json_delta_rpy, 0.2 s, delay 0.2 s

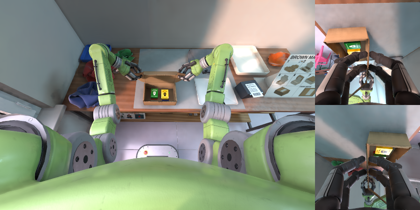R 583 -155 165, 10 63 -77, -99 0 -13, 6, tips 18 -12 145, 18 10 144, -18 9 144, -18 -10 144. L 584 122 166, 11 -63 -77, 99 0 14, 1, tips 18 10 144, 18 -7 143, -18 -7 143, -18 9 143. Base. Head 0 64. Camera 96 0 726, 44 0 -90, 0 -100 0

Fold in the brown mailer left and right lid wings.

{"right": {"grip": 0.03, "thumb": {"thumb_x": 0.0, "thumb_y": 3.3, "thumb_z": 0.5}, "index": {"index_x": 0.0, "index_y": -5.3, "index_z": -0.5}, "middle": {"middle_x": 0.0, "middle_y": -4.9, "middle_z": -0.5}, "ring": {"ring_x": 0.0, "ring_y": 1.0, "ring_z": -0.3}}, "left": {"grip": 0.00, "thumb": {"thumb_x": 0.0, "thumb_y": -8.3, "thumb_z": -6.3}, "index": {"index_x": 0.0, "index_y": 10.7, "index_z": -10.2}, "middle": {"middle_x": 0.0, "middle_y": 10.5, "middle_z": -10.0}, "ring": {"ring_x": 0.0, "ring_y": -11.1, "ring_z": -11.4}}}
